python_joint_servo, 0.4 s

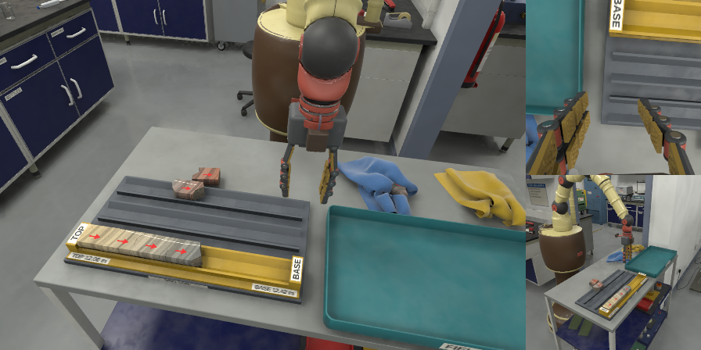R joints -3 28 34 81 0 36 -3, 640 31 135, 0 0 -100, 10 -99 0, 63. Torso joints 305. Base. Camera 1110 5 583, -74 -9 -67, -15 99 3
arm.servo_j([-0.051, 0.486, 0.602, 1.409, -0.007, 0.636, -0.046])
arm.gripper.move(0.063)
torso.move(0.305)
base.move(0.000, 0.000, 0.000)

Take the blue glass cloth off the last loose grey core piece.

arm.servo_j([-0.213, 0.416, 0.642, 1.499, 0.008, 0.579, 0.690])
